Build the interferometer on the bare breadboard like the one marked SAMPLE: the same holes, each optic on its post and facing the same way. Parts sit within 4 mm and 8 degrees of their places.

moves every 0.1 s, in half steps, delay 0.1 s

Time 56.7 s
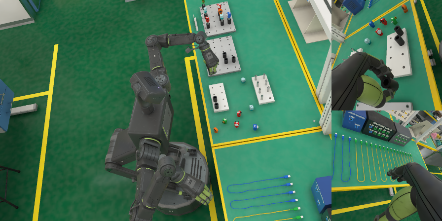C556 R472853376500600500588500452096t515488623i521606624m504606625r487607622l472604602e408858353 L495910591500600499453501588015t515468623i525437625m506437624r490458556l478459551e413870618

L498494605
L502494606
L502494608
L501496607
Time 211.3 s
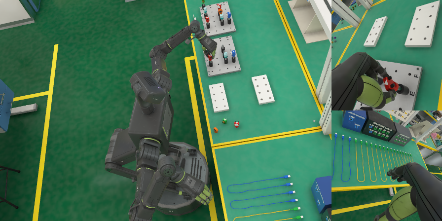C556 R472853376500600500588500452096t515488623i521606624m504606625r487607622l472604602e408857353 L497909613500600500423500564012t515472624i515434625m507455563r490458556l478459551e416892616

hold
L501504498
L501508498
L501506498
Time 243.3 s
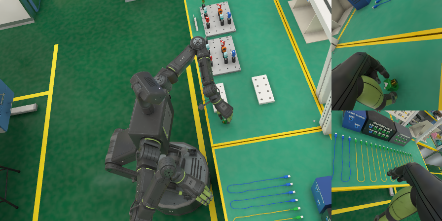C556 R472853376500600500588500452096t515488623i521606624m504606625r487607622l472604602e408857353 L509928505500600500428500569013t515473625i516434626m506457574r490460566l478461560e482864597

Lt500495499i500504499m500500499r500500499l500500499
Lt501492497i501507497m500500497r500500497l501499498
Lt501487495i502512495l501500497
Lt501487496i502513496m500500497r500500497l501499497
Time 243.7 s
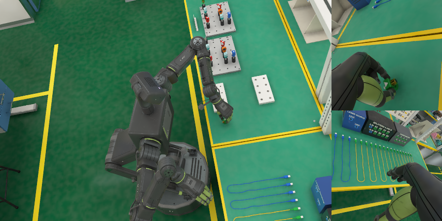C556 R472853376500600500588500452096t515488623i521606624m504606625r487607622l472604602e408857353 L509928505500600500428500569007t515469624i515437625m506457572r490460564l479461558e482864597

Lm500500497r500500497
Lm500500497r500500497l501500498
Lm500500497r500500497l500500498
Lm500500497r500500497l500500498
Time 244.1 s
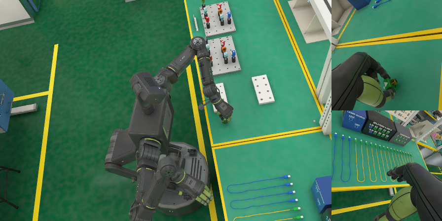C556 R472853376500600500588500452096t515488623i521606624m504606625r487607622l472604602e408857353 L509928505500600500428500569007t515469624i516437625m507456569r490460561l479460555e482864597

L500494500
L500474500m500500497r500499497l500499498
L500450500
L500424507500498500500e483460510
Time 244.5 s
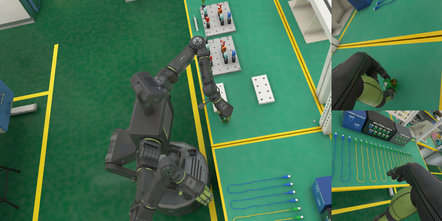C556 R472853376500600500588500452096t515488623i521606624m504606625r487607622l472604602e408857353 L509923505500600500427500569007t515469624i516437625m507456565r490459557l479459553e481861597

L498406516m500499498r499499499l500499498
L494402535500494500500
L491410556500492500500
L492434578502488501500r500498499
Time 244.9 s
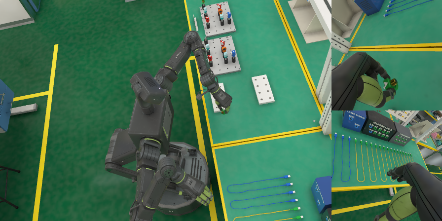C556 R472853376500600500588500452096t515488623i521606624m504606625r487607622l472604602e408857353 L508903512501600500425501566008t515469624i516437625m507455563r490458556l478458551e471855604

L492460596502486501500
L490482605500484500500
L489494606499482502500
L490498609500482503500
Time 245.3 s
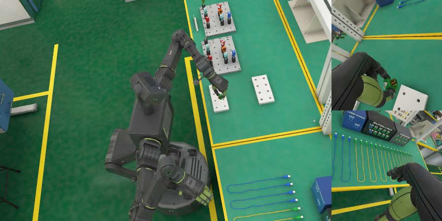C556 R472853376500600500588500452096t515488623i521606624m504606625r487607622l472604602e408857353 L506897534500600499417501556008t515469624i516437625m507455563r490457556l478458551e452864615

L490496609502484501500
L490494609502484501500
L488494611502482501500e420558508
L490498612502482501500e430558501
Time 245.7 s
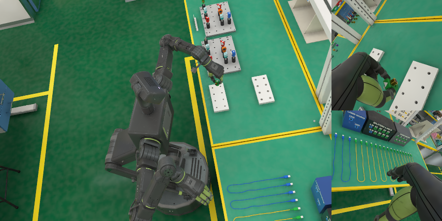C556 R472853376500600500588500452096t515488623i521606624m504606625r487607622l472604602e408857353 L503896558500600499411501545008t515469624i516437625m507455563r490457556l478458551e432877619

L491500610502484501500e438552497
L491498610502484501500e445540494
L491496610502482501500e453532493
L491496607502482501500e463526493
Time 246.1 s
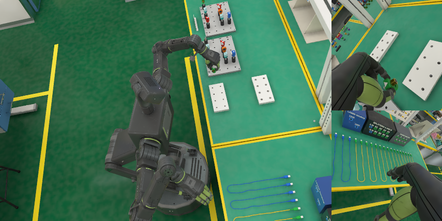C556 R472853376500600500588500452096t515488623i521606624m504606625r487607622l472604602e408857353 L500896580500600499406501535008t515469624i516437625m507455563r490457556l478458551e422885618

L491494607503484500500e473520493
L489496606503484500500e476518492
L489496603502482501500e479510495
L490496605502482501500e490504497
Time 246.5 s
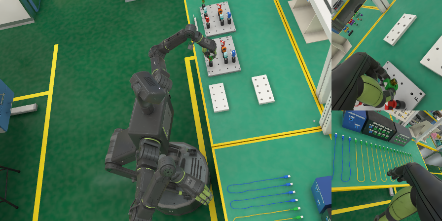C556 R472853376500600500588500452096t515488623i521606624m504606625r487607622l472604602e408857353 L497895606500600499402501521008t515469624i516437625m507455563r490457556l478458551e414890616

L492496606502482501500e500500500
L496494606502482501500e503494502
L499494606502484501500e511486505
L496492606502484501500e514486505
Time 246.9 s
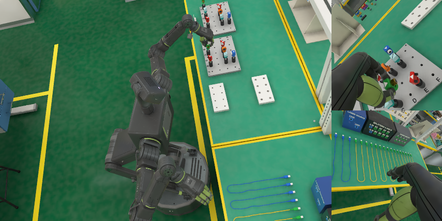C556 R472853376500600500588500452096t515488623i521606624m504606625r487607622l472604602e408857353 L495894630500600499400500508008t515469624i516437625m507455563r490457556l478458551e415889616

L491492607503482500500e515482506
L491498607503482500500e518482506
L494508602503484500500e522482507
L496530586502488501500e515488503
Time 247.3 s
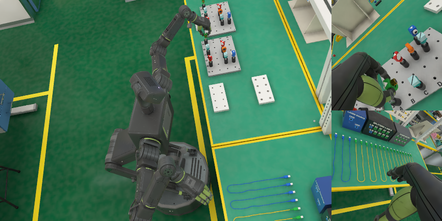C556 R472853376500600500588500452096t515488623i521606624m504606625r487607622l472604602e408857353 L493894654500600499400500496008t515469624i516437625m507455563r490457556l478458551e419885618

L499548566502490501500e507500500
L500548537503492500500
L501538513
L502520501
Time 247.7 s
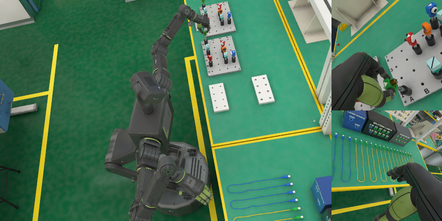C556 R472853376500600500588500452096t515488623i521606624m504606625r487607622l472604602e408857353 L492905663500600499400500490008t515469624i516437625m507455563r490457556l478458551e418887617

hold
hold
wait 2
L502496497
L502496494
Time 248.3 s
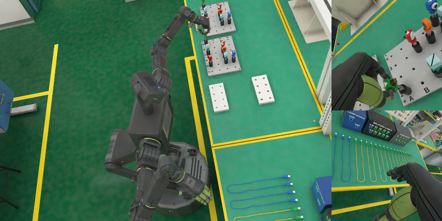C556 R472853376500600500588500452096t515488623i521606624m504606625r487607622l472604602e408857353 L492905664500600500400500490008t515469624i516437625m507455563r490457556l478458551e418887617

hold
L502498497
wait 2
L500504497500502500500
L498512496
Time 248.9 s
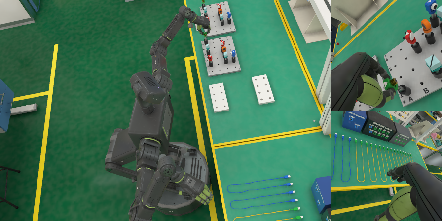C556 R472853376500600500588500452096t515488623i521606624m504606625r487607622l472604602e408857353 L492905663500600500400500490008t515469624i516437625m507455563r490457556l478458551e418887617

L500516497500502500500
L501514498
L502508497
hold
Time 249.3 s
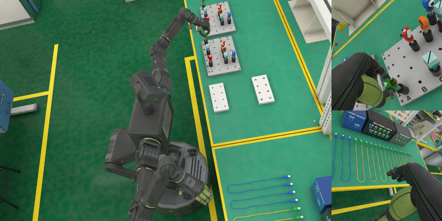C556 R472853376500600500588500452096t515488623i521606624m504606625r487607622l472604602e408857353 L492909663500600500400500492008t515469624i516437625m507455563r490457556l478458551e417888617

hold
hold
L503502500
L503506500
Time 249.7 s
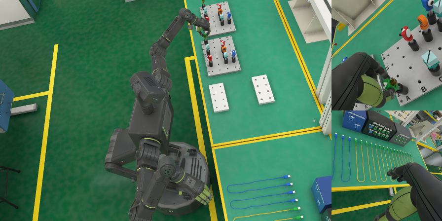C556 R472853376500600500588500452096t515488623i521606624m504606625r487607622l472604602e408857353 L492909663500600500400500492008t515469624i516437625m507455563r490457556l478458551e417888617

hold
hold
Lt501490497i501509497
Lt500497499i500503499
Lt500501500i500499500
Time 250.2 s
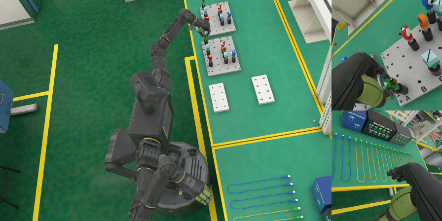C556 R472853376500600500588500452096t515488623i521606624m504606625r487607622l472604602e408857353 L492910663500600500400500492008t515469624i515437625m507455563r490457556l478458551e416888617

Lt500503500i500497500
Lt500505500i500495500
Lt500508500i500493500m500501505r500502504l500501504
Lt500506500m500500506r500501503l500501503
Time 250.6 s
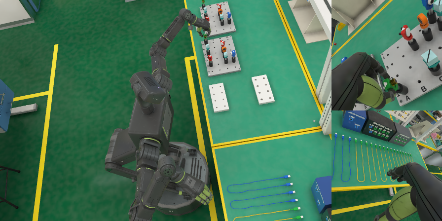C556 R472853376500600500588500452096t515488623i521606624m504606625r487607622l472604602e408857353 L492910663500600500400500492016t515475624i515431625m507456564r490457557l478459551e416888617

Lm500500506r500502507l501502506
L501494498m500500506r500501504l500500503
L501478498r500500504l500500503
L501458496m499501503r500500502l500500502
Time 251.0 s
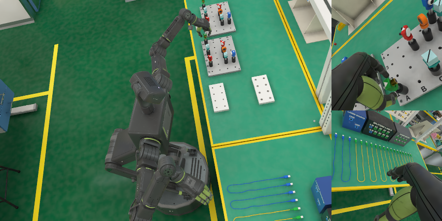C556 R472853376500600500588500452096t515488623i521606624m504606625r487607622l472604602e408857353 L492908663501600500400501492021t515478624i515428625m507456572r490459563l478460557e417888617

L500436493m499500502r500500502
L497420488
L483416473m500500501r500500502l501500501
L471420459r500501501e503500500
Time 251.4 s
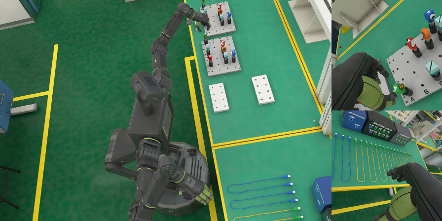C556 R472853376500600500588500452096t515488623i521606624m504606625r487607622l472604602e408857353 L490892660501600500400501492021t515478624i515428625m506456574r490459565l478460558e419883618

L462432450r500501501e494506498
L461444449l500501501e484502498
L470462460e478492499
L480478473e480488500
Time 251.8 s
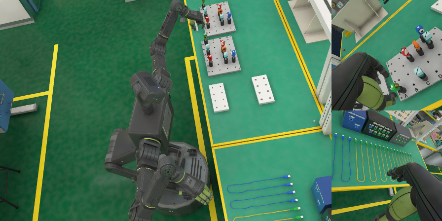C556 R472853376500600500588500452096t515488623i521606624m504606625r487607622l472604602e408857353 L482880650501600500400501491021t515478624i515428625m506457574r490460566l479461560e416884618

L492490487e486492499
hold
L501498498
hold
